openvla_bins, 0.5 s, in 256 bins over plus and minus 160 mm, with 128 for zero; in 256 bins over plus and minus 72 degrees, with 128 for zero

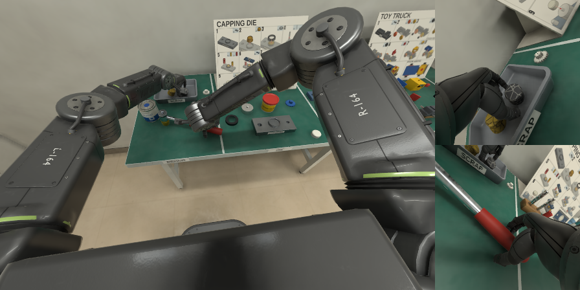R -40 -63 612, 0 55 84, 23 -81 53, 52, tips 13 7 105, 20 72 105, 5 72 105, -8 34 56, -18 32 50. L -175 -269 731, -4 33 94, -30 90 -32, 30, tips 12 -9 104, 13 -68 105, 5 -36 62, -8 -34 55, -18 -33 50. Base. Camera 494, 0 -55 -84

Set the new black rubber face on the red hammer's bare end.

128 110 100 128 128 128 170 128 128 128 128 128 128 128 128 128 128 128 128 128 128 128 129 117 97 127 129 127 96 128 128 128 128 128 128 128 128 128 128 128 128 128 128 128 128 128 128
